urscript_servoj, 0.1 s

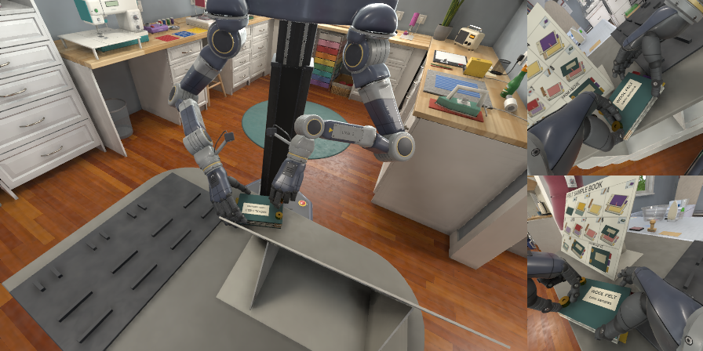R joints 90 37 -115 104 63 -34 19, 429 -81 36, -2 70 -71, 99 11 7, 96, tips 18 -8 124, 21 114 119, 4 98 125, -12 115 117, -28 112 97. L joints 40 41 -101 114 11 -80 54, 391 18 41, 0 1 -100, -94 34 0, 15, tips 16 -32 123, 23 -62 124, 6 -63 124, -10 -40 63, -21 -39 57. Torso joints 522. Base. Camera 883 -4 597, -73 -5 -69, -13 99 7
servoj([1.5785, 0.6440, -2.0006, 1.8196, 1.0998, -0.5988, 0.3311]) # right
rq_move(0) # right
set_thumb([0.018, -0.008, 0.124]) # right
set_index([0.021, 0.114, 0.119]) # right
set_middle([0.004, 0.098, 0.125]) # right
set_ring([-0.012, 0.115, 0.117]) # right
set_little([-0.028, 0.112, 0.097]) # right
servoj([0.6977, 0.7191, -1.7581, 1.9959, 0.2002, -1.3895, 0.9406]) # left
rq_move(214) # left
set_thumb([0.016, -0.032, 0.123]) # left
set_index([0.023, -0.062, 0.124]) # left
set_middle([0.006, -0.063, 0.124]) # left
set_ring([-0.010, -0.040, 0.063]) # left
set_little([-0.021, -0.039, 0.057]) # left
set_torso([0.522])
set_base([0.000, 0.000, 0.0000])

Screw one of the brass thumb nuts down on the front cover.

servoj([1.5770, 0.6426, -1.9999, 1.8166, 1.1001, -0.5978, 0.3297]) # right
rq_move(31) # right
set_thumb([0.017, -0.004, 0.125]) # right
set_middle([0.004, 0.095, 0.124]) # right
set_ring([-0.012, 0.114, 0.117]) # right
servoj([0.7980, 0.9295, -1.8217, 1.9558, 0.6000, -1.0305, 0.5056]) # left
rq_move(255) # left
set_thumb([0.016, -0.042, 0.120]) # left
set_index([0.023, -0.058, 0.123]) # left
set_middle([0.006, -0.059, 0.123]) # left
set_ring([-0.010, -0.040, 0.060]) # left
set_little([-0.021, -0.039, 0.055]) # left
set_base([0.000, 0.000, -0.0003])
